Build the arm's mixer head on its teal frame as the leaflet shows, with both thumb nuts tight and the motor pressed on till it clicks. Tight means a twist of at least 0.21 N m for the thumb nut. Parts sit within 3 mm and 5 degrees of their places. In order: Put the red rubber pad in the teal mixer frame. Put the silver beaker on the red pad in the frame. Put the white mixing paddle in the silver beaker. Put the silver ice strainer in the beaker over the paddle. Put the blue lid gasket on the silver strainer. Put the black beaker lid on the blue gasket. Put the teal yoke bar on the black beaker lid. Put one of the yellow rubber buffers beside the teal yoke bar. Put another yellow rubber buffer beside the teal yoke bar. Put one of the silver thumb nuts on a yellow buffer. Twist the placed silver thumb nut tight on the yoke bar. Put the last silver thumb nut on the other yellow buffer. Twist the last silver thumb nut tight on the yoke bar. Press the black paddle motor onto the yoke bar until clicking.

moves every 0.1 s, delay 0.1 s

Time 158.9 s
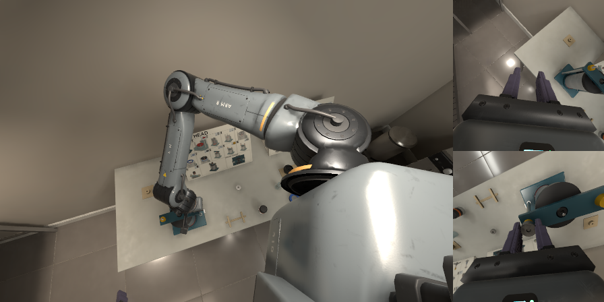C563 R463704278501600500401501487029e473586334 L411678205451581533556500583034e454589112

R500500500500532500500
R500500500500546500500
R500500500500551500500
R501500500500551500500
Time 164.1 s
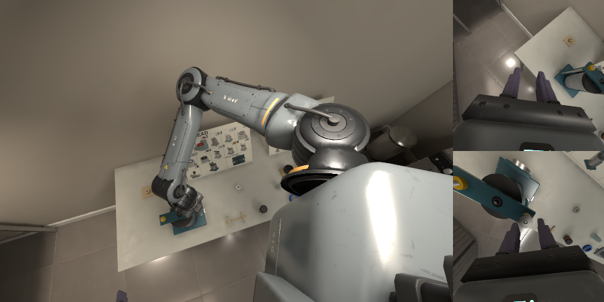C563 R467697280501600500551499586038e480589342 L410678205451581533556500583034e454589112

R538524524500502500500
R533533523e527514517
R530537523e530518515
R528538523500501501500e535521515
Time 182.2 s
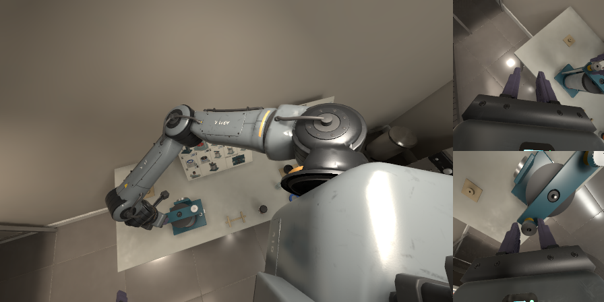C563 R428703268500600500596500471038e470601319 L411678205451581533556500583034e454588111

R499499500500449500500
R500500499500449500500
R500500500500449500500
R500500500500449500500
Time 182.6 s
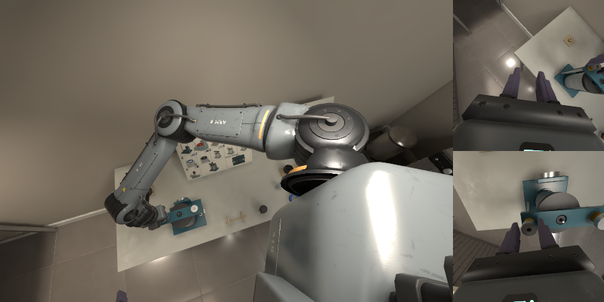C563 R428703267500600500588500548038e466594317 L411678205451581533556500583034e454588111

R500499500500449500500e492483493
R500499500500449500500
R500500500500449500500
R500500500500449500500e496491495
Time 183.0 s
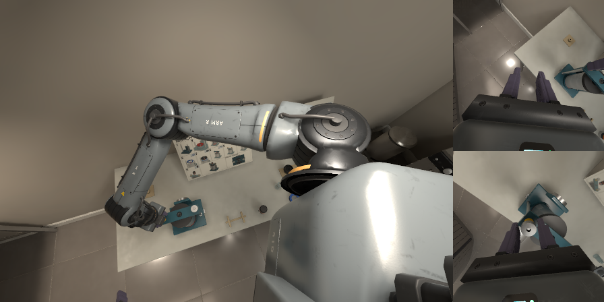C563 R428703268500600500528500596038e463587315 L411678205451581533556500583034e454588111

R500500500500450500500e499497499
R500500500500450500500e500500500
R500500500500449500500e500500500
R500500500500449500500e500501500
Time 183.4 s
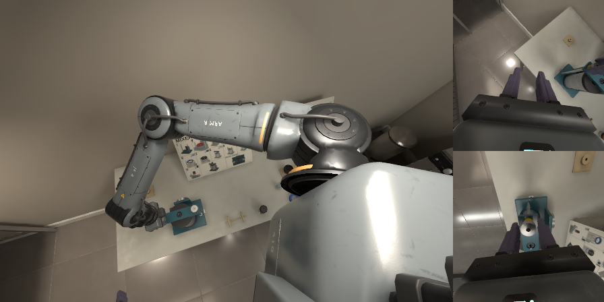C563 R429702268500600500453500588038e462585313 L411678205451581533556500583034e454588111

R500500500500449500500e500501500
R500500500500453500500e499499499
R500500500500471500500
R500500500500490500500
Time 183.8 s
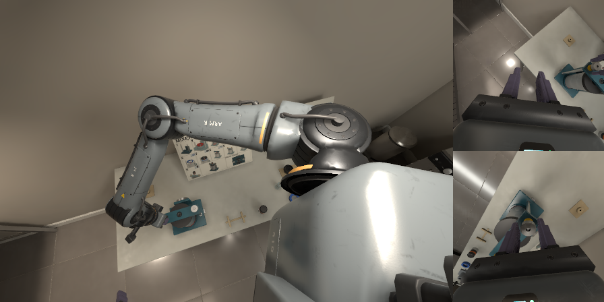C563 R429703268500600500405500531038e462585313 L411678205451581533556500583034e454589111

hold
R500500500500500500462
hold
hold
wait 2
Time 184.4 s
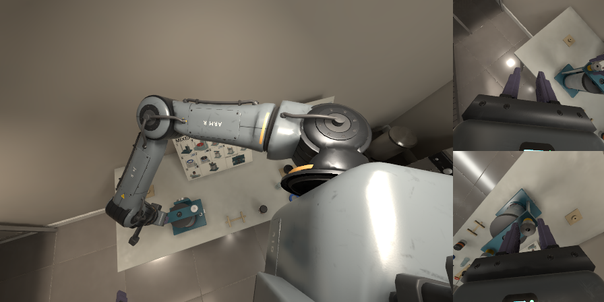C563 R428702268500600500402500522038e462584313 L411678205451581533556500583034e454588111

hold
R499500500500504500500
R499500500500522500500
R499500500500541500500
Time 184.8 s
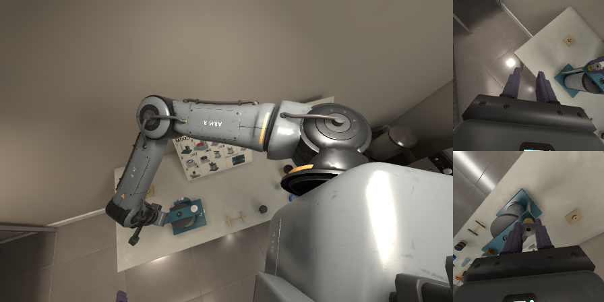C563 R429702268500600500403500524028e462584313 L411678205451581533556500583034e454588111

R499500500500550500500
R499500500500551500500
R499500500500551500500
R499500500500551501500
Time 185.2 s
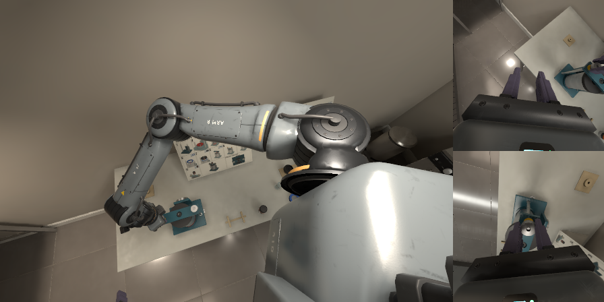C563 R429702268500600501441500581028e464591316 L411678205451581533556500583034e454588111

R499500500500551501500
R499500500500551500500
R499500500500551500500
R499500500500551501500
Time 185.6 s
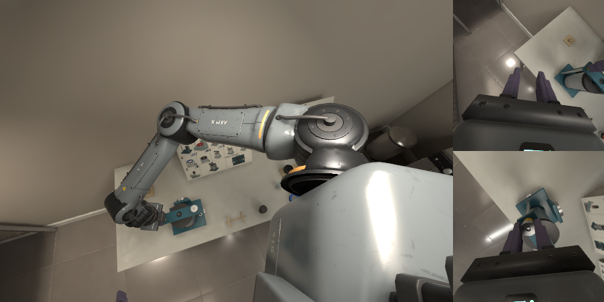C563 R429702268500600500516500599028e468598318 L411678205451581533556500583034e454588111

R499500500500551501500
R499500500500551500500
R499500500500550500500e506510500
R499500500500551501500
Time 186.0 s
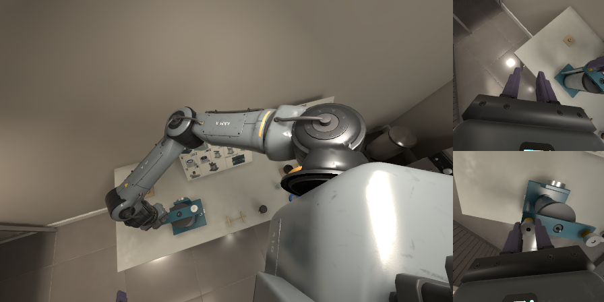C563 R429702268500600501581499558028e471604319 L411678205451581533556500583034e454588111

R499500500500551500500
R499500500500551500500
R499500500500551501500e506509500
R499500500500551501500e502502501
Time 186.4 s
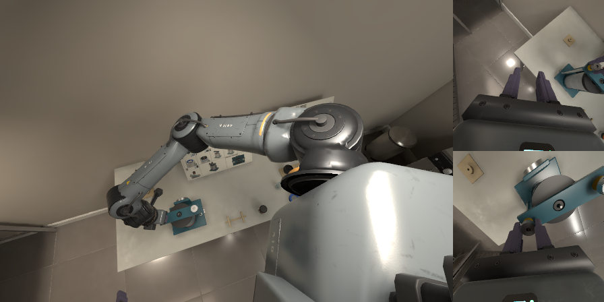C563 R429703268501600501599500484028e474609318 L411678205451581533556500583034e454588111

R499500500500551501500e499499501
R499500500500551501500e500501501
R499500500500551501500e500501500
R499500500500551500500e501501500
